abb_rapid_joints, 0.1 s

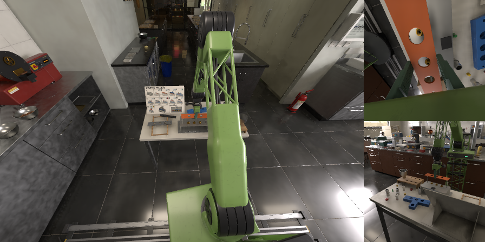R joints 7 47 115 0 19 -89, 780 -94 173, 0 0 -100, 99 -15 0, 55. Torso joints 816. Base. Camera 19 179 938, 68 -13 -72, -19 -98 0
MoveAbsJ [7.5,46.7,114.5,0.2,18.8,-89.0], vmax, fine, tool0;
g_MoveTo 54.7;
Set_torso [815.6];
Set_base [0.0,0.0,0.0];

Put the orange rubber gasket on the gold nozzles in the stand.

MoveAbsJ [7.4,47.0,114.6,-0.2,18.3,-88.5], vmax, fine, tool0;
g_MoveTo 41.5;
Set_base [0.0,0.1,0.0];
